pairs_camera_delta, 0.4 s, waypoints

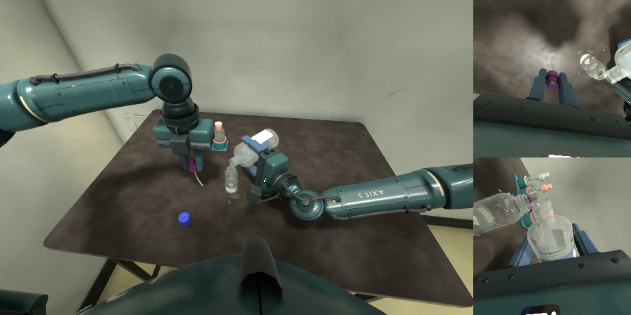R 24 -18 499, -57 -57 59, 5 -74 -67, 64. L -105 18 450, 0 71 71, 100 7 -7, 22. Base. Head 5 45. Camera 442, 0 -71 -71

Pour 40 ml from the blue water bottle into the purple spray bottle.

R: position x=+0 y=+0 z=+0 rotation rx=+0.1 ry=+0.1 rz=+0.0 grip=-10 | L: position x=+0 y=+0 z=+0 grip=-22
